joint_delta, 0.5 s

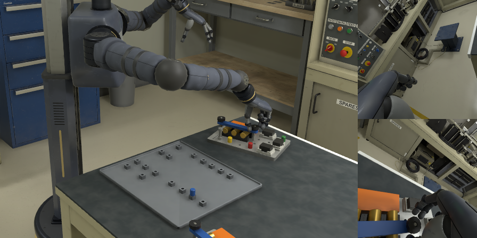R joints 91 49 -106 94 72 -39 28, 616 -205 74, 2 0 -100, 89 45 1, 36, tips 15 21 125, 23 72 125, 6 72 125, -10 41 64, -22 39 59. L joints 49 68 -20 136 71 -101 50, 423 293 256, 0 0 -100, -100 0 0, 96, tips 15 12 123, 21 -106 124, 4 -106 125, -12 -107 122, -28 -104 102. Torso joints 562. Base. Camera 274 -1794 802, 4 91 -41, 100 -3 3

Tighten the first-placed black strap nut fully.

R500500500500500501500487t500504499i500492500m500491500r500499502l500500500
